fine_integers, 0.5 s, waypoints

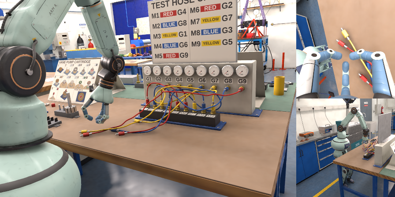R 324 125 860, -30 27 -91, 69 -60 -41, 21, tips 0 -18 132, 16 10 132, -16 9 132. Base. Camera -315 -592 1179, 80 55 -25, 55 -83 -9
32369,12487,85960,-25035,-11362,2381,2060,0,-1845,13239,1569,964,13209,-1557,912,13238,0,0,0

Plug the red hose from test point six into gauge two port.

31011,13769,83977,-24983,-11531,2435,2040,0,-1830,13233,1589,972,13205,-1553,903,13245,7,0,2
